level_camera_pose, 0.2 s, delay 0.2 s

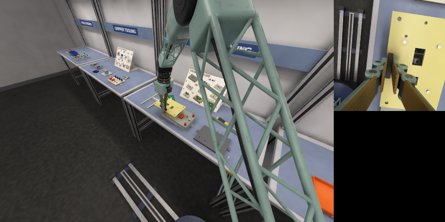R -25 604 702, -2 100 2, 65 0 76, 11. Camera 1590, 0 68 73, 100 0 0
R494651425498600502565500576011

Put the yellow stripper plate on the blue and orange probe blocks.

R512650413499600500565500576000
